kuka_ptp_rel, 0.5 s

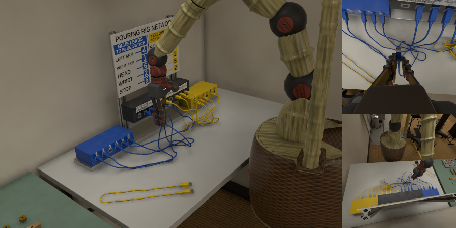R joints -1 18 26 97 0 39 9, 584 6 157, 0 0 -100, -15 -99 0, 14. Torso joints 252. Base. Camera -66 1212 864, 40 -80 -44, -90 -42 -6

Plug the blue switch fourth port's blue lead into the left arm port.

PTP_REL {A1 2.02, A2 8.14, A3 -2.87, A4 -10.10, A5 -0.01, A6 4.98, A7 3.06}
GRIP(7.7)
